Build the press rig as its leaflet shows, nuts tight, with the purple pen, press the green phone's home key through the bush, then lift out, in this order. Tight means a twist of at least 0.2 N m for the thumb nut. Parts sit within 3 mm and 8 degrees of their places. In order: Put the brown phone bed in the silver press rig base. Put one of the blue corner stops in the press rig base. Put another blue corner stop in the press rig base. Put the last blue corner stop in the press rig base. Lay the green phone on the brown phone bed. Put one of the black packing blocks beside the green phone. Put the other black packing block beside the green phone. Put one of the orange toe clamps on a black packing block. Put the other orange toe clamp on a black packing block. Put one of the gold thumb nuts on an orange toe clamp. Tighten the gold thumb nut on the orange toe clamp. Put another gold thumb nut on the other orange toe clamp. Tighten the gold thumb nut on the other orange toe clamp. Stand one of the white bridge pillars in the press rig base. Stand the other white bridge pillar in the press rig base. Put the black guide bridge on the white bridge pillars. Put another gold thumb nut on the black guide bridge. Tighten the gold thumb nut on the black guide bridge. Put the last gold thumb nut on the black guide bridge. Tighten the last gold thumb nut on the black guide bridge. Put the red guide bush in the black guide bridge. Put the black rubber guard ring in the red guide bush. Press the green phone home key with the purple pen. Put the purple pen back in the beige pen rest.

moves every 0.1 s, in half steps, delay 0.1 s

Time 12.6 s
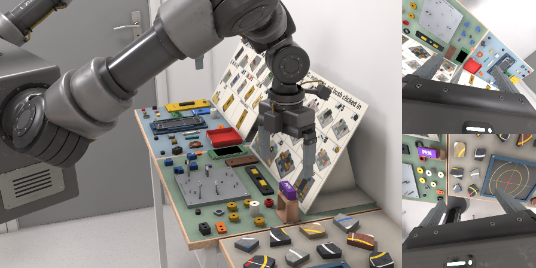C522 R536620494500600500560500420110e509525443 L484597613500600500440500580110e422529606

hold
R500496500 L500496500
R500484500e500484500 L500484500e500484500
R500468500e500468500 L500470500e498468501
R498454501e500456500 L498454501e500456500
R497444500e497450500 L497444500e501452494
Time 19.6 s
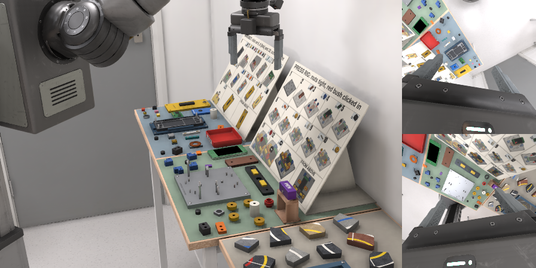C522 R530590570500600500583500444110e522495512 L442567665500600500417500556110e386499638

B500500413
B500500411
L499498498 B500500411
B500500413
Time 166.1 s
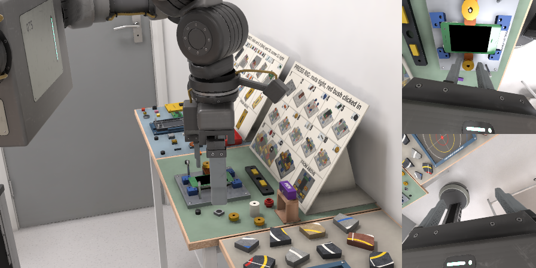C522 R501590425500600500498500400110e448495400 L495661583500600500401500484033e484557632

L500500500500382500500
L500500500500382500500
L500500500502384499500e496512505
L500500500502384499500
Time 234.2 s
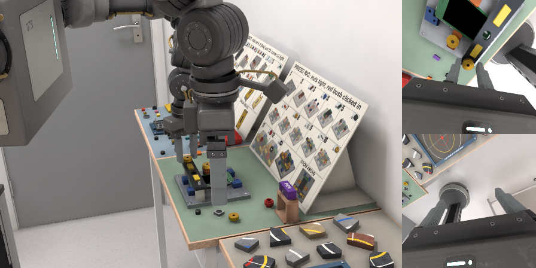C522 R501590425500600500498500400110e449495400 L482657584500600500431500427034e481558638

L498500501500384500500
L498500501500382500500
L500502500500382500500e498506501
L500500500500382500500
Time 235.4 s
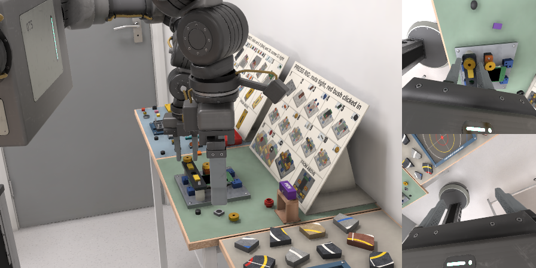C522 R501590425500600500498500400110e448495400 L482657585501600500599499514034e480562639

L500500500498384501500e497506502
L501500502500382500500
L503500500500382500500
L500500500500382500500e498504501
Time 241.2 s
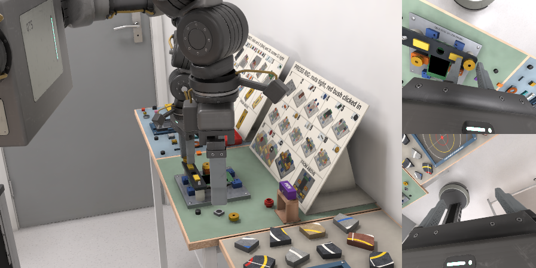C522 R501590425500600500498500400110e448495400 L482657585500600500452500588034e482555636

L499500498500384500500e498508504
L500500500500384500500
L500500500500382500500
L500500500500384500500e498504504
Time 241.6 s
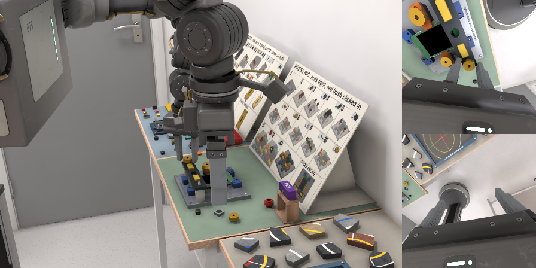C522 R501590425500600500498500400110e448495400 L482657585500600500404500527034e482557637

L500500500500382500500
L500498500500384500500
L500500500500384500500
L498500501500382500500e498502501
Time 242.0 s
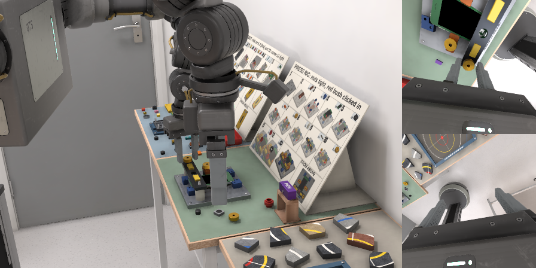C522 R501590425500600500498500400110e448495400 L482657585500600500415499448034e481558638

L498500501500382500500
L500498500502382499500
L500500500500384500500
L502500499500382500500
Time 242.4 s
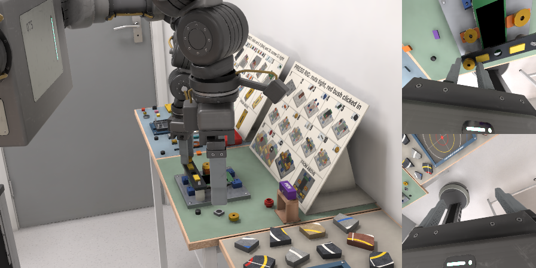C522 R501590425500600500498500400110e448495400 L482657585500600500480500402034e481559639

L498500501500382500500e498504501
L500500500500384500500
L500498500500382500500
L500498500500382500500
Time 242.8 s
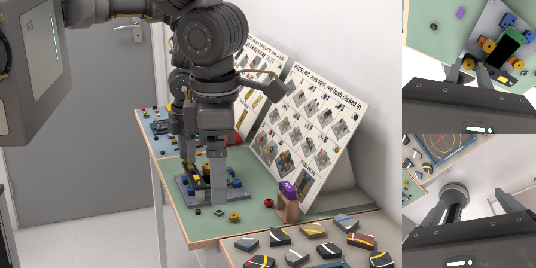C522 R501590425500600500498500400110e448495400 L482657585500600500558499419034e480561639

L498500501500382500500
L500500500500382500500e500502500
L500500500500382500500
L500498500500382500500
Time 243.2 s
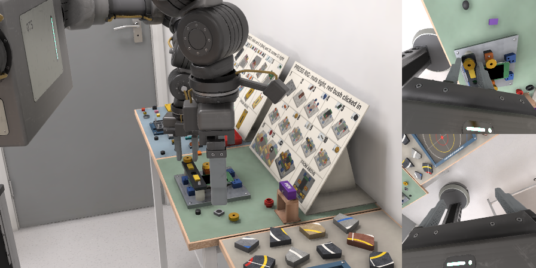C522 R501590425500600500498500400110e448495400 L482657585501600500599499489034e479563640

L500500500498384501500
L500500500498384501500e499502498
L500500500500384500500e508480494
L499500498500382500500
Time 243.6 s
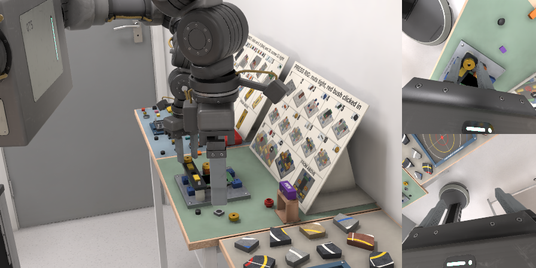C522 R501590425500600500498500400110e448495400 L482657585500600500576500564034e479564640

L499500498500382500500
L497500500500412500500
L500500500500454500500e502498499
hold
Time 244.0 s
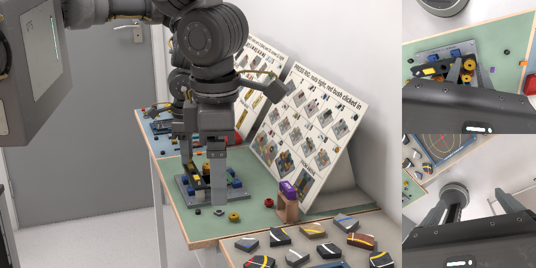C522 R501590425500600500498500400110e448495400 L482657585501600500517500599034e480563640

L500500500500500500466
hold
L500498500
hold
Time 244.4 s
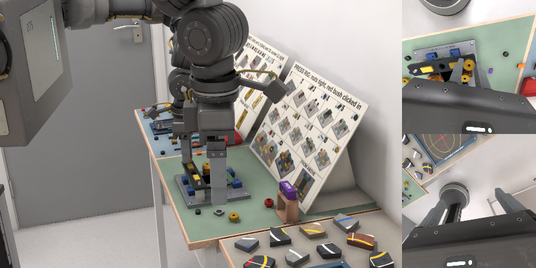C522 R501590425500600500498500400110e448495400 L482657585500600501515499599024e480562639

hold
L499498498498528501500
L499498498498572501500
L499498498498604501500
L499498498500616500500e503490498
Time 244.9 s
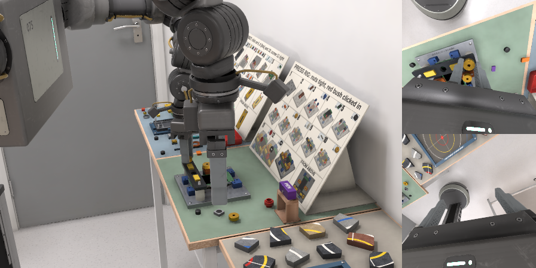C522 R501590425500600500498500400110e448495400 L482657585500600500536500593024e480562639

L499498498500618500500
L500498497500618500500
L499498498500618500500e503488498
L499498498500618500500
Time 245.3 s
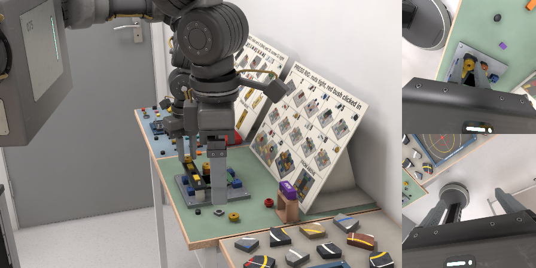C522 R501590425500600500498500400110e449495400 L482657585500600500596500528024e480560639

L499498498500618500500
L499498498500618500500
L499498498500618500500e504490495
L499498498500618500500
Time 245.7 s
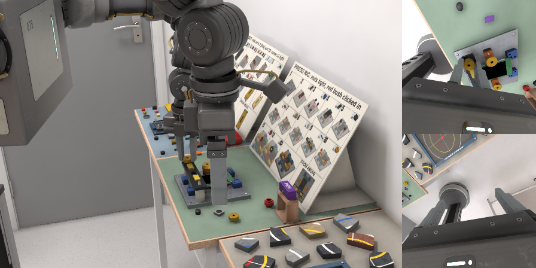C522 R501590425500600500498500400110e449495400 L482657585500600500586500448024e481559638

L499498498500618500500
L498498497500616500500
L498498497500618500500e504492495
L498498497500618500500
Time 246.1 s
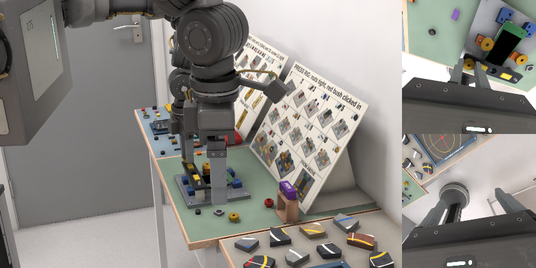C522 R501590425500600500498500400110e449495400 L482657585500600500520500402024e481557638

L498498497500618500500
L498498497500618500500e504490495
L498498497500618500500
L499498498500618500500
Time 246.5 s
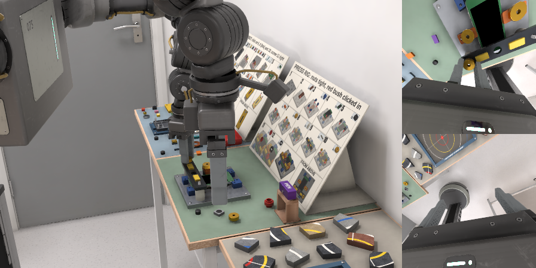C522 R501590425500600500498500400110e448495400 L482657585500600500451500413024e482556637

L499498498500618500500e504488495
L499496498500618500500
L499496498500618500500
L499496498500618500500
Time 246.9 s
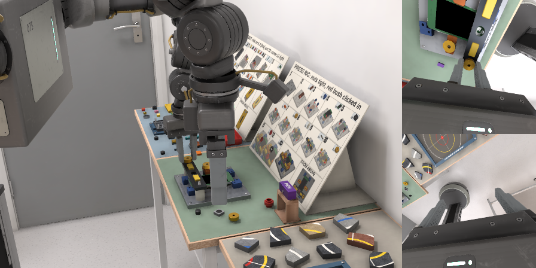C522 R501590425500600500498500400110e448495401 L482657585500600500403500477024e483554636

L499496498500618500500e504488495
L499496498500618500500
L499496498500618500500
L499496498500616500500e504488495
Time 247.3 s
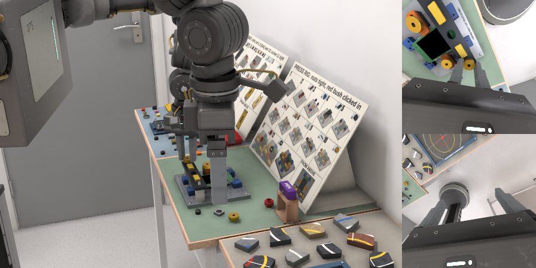C522 R501590425500600500498500400110e448495401 L482657585500600500423500564024e483553635

L499496498500588500500
L500496497500544500500
hold
hold
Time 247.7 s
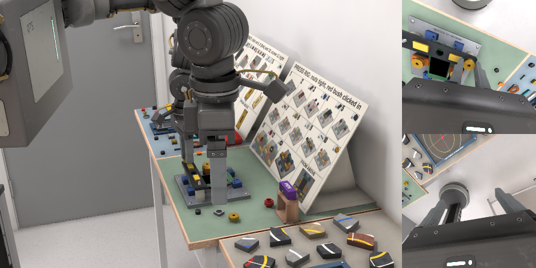C522 R501590425500600500498500400110e448495401 L482657585500600500464500593024e484552634

L500496497500498500515
L500496497500498500509
hold
L498500501500500500500
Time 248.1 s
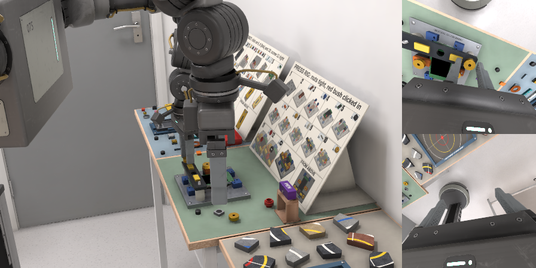C522 R501590425500600500498500400110e448495401 L482657584500600500464500593039e484551634

hold
L500500503500472500500
L498500501500426500500
L500500500500394500500
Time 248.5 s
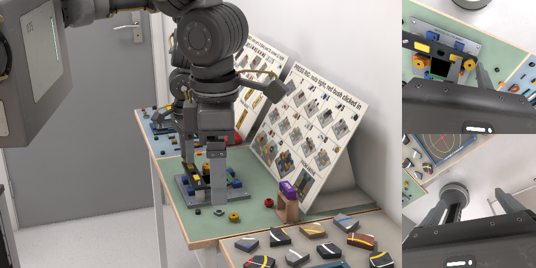C522 R501590425500600500498500400110e448495401 L482657585500600500458500591033e484552635

L500500500500382500500e498506504
L500498500500384500500
L500498500500382500500
L498500501500382500500
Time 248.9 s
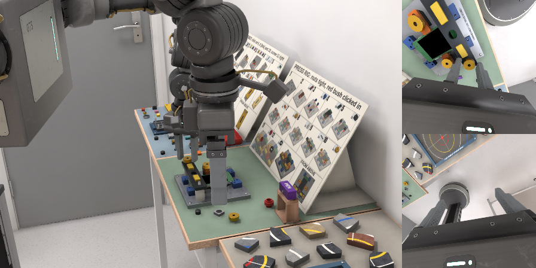C522 R501590425500600500498500400110e448495400 L482656585500600500407500536033e483553636

L500500500500382500500e498506504
L498500501500382500500
L500500500500382500500
L500500500500384500500e498506504
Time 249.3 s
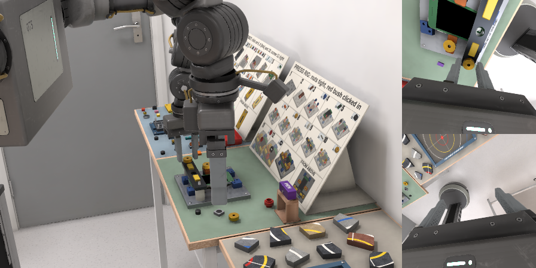C522 R501590425500600500498500400110e449495400 L482656585500600500410500456033e482555637

L500500500500382500500
L500500500500382500500
L500500500500382500500e498506501
L500500500500384500500
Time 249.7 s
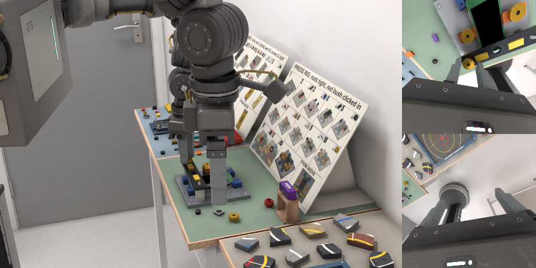C522 R501590425500600500498500400110e448495400 L482656585500600500471500404033e482557638

L500500500500382500500
L500500500500382500500e498506501
L500500500500382500500
L500500500500384500500
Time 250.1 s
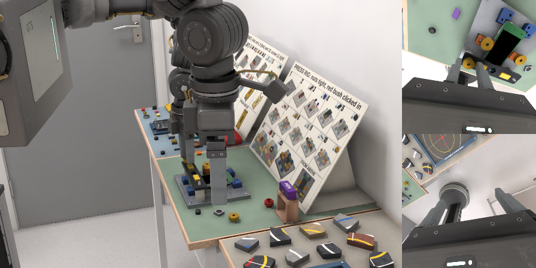C522 R501590425500600500498500400110e448495400 L482657585500600500551499414033e481558638

L498500501500382500500
L499500498500382500500e500504500
L499498498500384500500
L500498500500384500500
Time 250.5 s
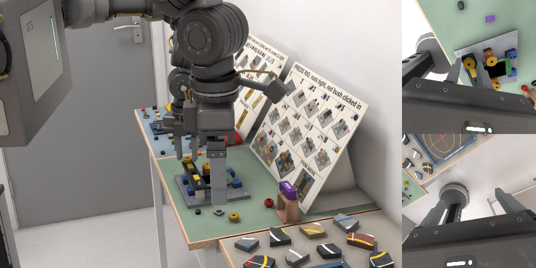C522 R501590425500600500498500400110e448495400 L482657585501600500598499479033e481559639

L500500500498382501500e496506505
L500500500498382501500
L500500500500384500500
L498500501500384500500
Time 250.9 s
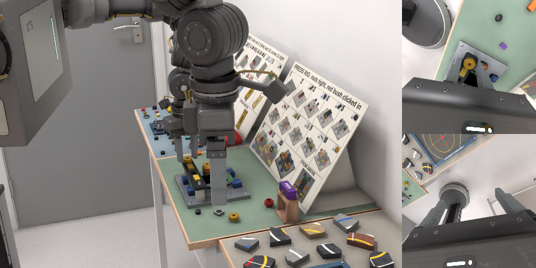C522 R501590425500600500498500400110e448495400 L482656585500600500582500557033e480560639

L498500501500382500500e500500503
L500498500500412500500
L500498500500456500500
hold
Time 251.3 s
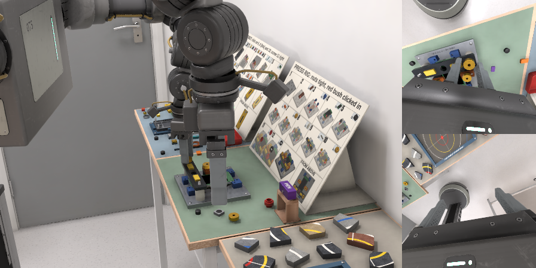C522 R501590425500600500498500400110e448495400 L482656585501600500520500598033e480561639

L500500500498500501467
hold
L500500500500500500500
hold
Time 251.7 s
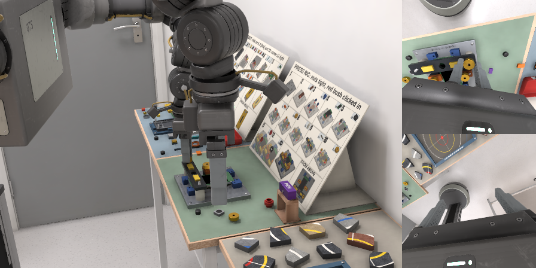C522 R501590425500600500498500400110e448495400 L482656585500600500515500599024e480561640

hold
hold
L499500498500546500500
L499500498500592500500
L499500498500618500500
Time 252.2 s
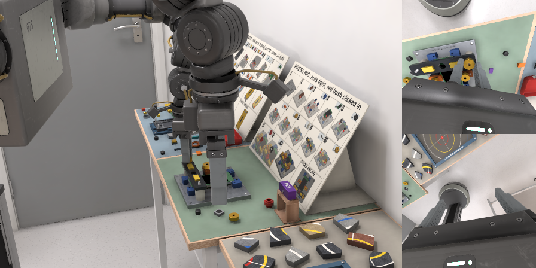C522 R501590425500600500498500400110e448495400 L482656585500600500524500597024e480561640

L499500498500618500500e504492495
L499500498500622500500
L500500497500620500500
L500500497500620500500
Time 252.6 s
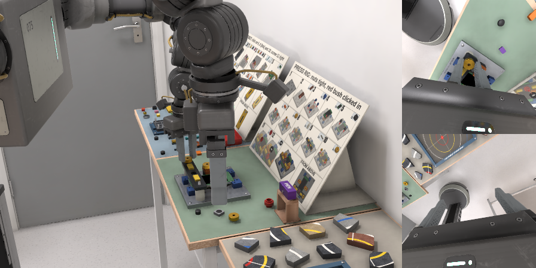C522 R501590425500600500498500400110e448495400 L482656585500600500587500549024e480560639

L499500496500620500500e506492491
L499500496500620500500
L499500496500618500500
L499500496500620500500e503494498
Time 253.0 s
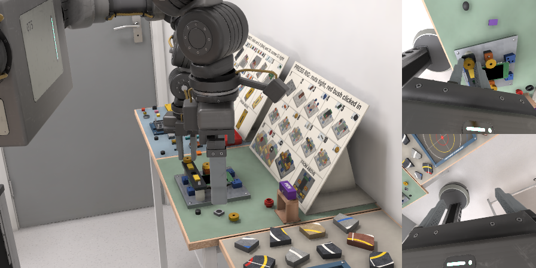C522 R501590425500600500498500400110e448495400 L482656585500600500595500468024e481559638

L498500497498620501500
L498500497498620501500e503486498
L498500497498620501500
L498500497500618500500
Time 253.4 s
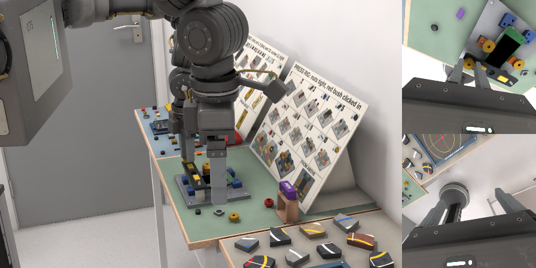C522 R501590425500600500498500400110e449495400 L482656585500600500531500405024e482557637

L498500497500620500500
L498500497500622500500
L498500497500618500500e504492495
L498500497500620500500
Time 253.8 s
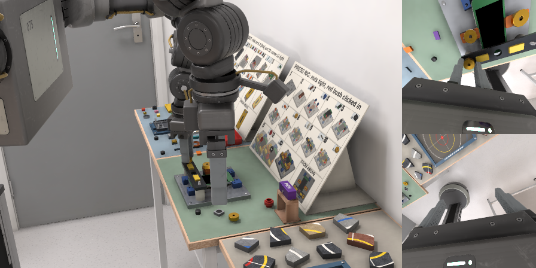C522 R501590425500600500498500400110e449495400 L482656585500600500451500413024e482556637

L498500497500616500500
L499500498500596500500e502494496
L499500498500572500500
L499500498500558500500
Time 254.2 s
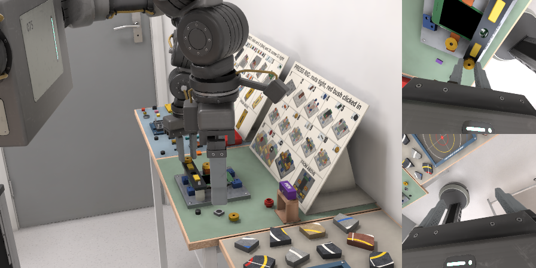C522 R501590425500600500498500400110e448495400 L482656585500600500408500461024e482555637

L499500498500554500500
L499500498500554500500
L499500498500556500500e503492498
L499500498500556500500
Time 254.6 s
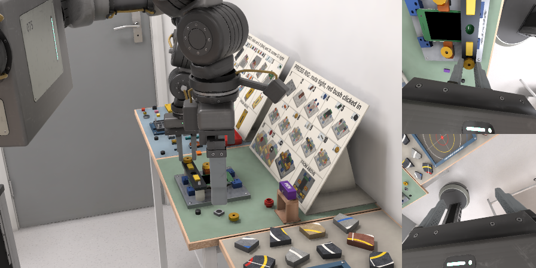C522 R501590425500600500498500400110e448495400 L482656585500600500400500505024e483554636

L499500498500554500500
L499500498500554500500
L500500500500552500500
L501500502500540500500
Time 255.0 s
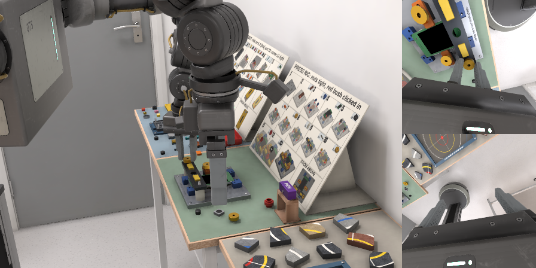C522 R501590425500600500498500400110e448495400 L482656584500600500407500537024e483553635

L501500502500528500500
L501500502500522500500
L501500502500520500500
L500500500500518500500
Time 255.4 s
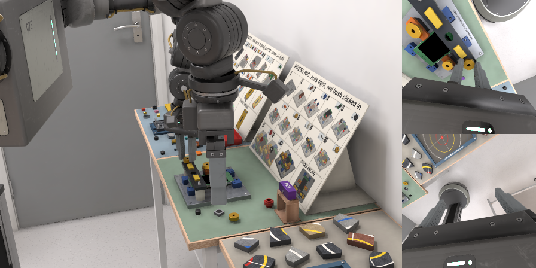C522 R501590425500600500498500400110e448495400 L482656585500600500419500558024e483553636

L500500500500498500500
hold
hold
hold
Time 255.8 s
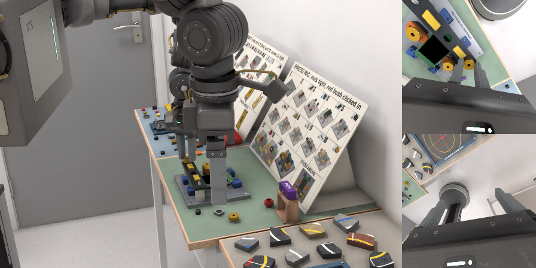C522 R501590425500600500498500400110e448495400 L482656585500600500419500559024e483553636

hold
L500500500500506500500
L500500500500514500500
L500500500500514500500
hold
